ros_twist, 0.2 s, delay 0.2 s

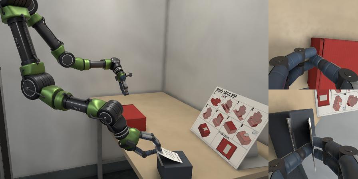R 595 -543 121, 91 -17 -39, 38 -7 92, 0, tips 0 -8 145, 12 5 146, -12 4 146. L 676 186 153, 24 -30 -92, 0 -95 31, 0, tips 0 2 144, 12 -3 146, -12 -4 146. Base. Camera 256 -1285 553, 30 92 -24, 95 -30 2

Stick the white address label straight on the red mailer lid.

right_twist: {linear: {x: 0.003, y: 0.000, z: 0.026}, angular: {x: 0.00, y: 0.00, z: 0.00}}
right_gripper: {position: 0.000}
right_thumb: {thumb_x: 0.000, thumb_y: 0.000, thumb_z: 0.000}
right_index: {index_x: 0.000, index_y: 0.000, index_z: 0.000}
right_middle: {middle_x: 0.000, middle_y: 0.000, middle_z: 0.000}
left_twist: {linear: {x: 0.000, y: 0.000, z: 0.000}, angular: {x: 0.00, y: 0.00, z: 0.00}}
left_gripper: {position: 0.000}
left_thumb: {thumb_x: 0.000, thumb_y: 0.000, thumb_z: 0.000}
left_index: {index_x: 0.000, index_y: 0.000, index_z: 0.000}
left_middle: {middle_x: 0.000, middle_y: 0.000, middle_z: 0.000}
cmd_vel: {linear: {x: 0.000, y: 0.000}, angular: {z: 0.00}}
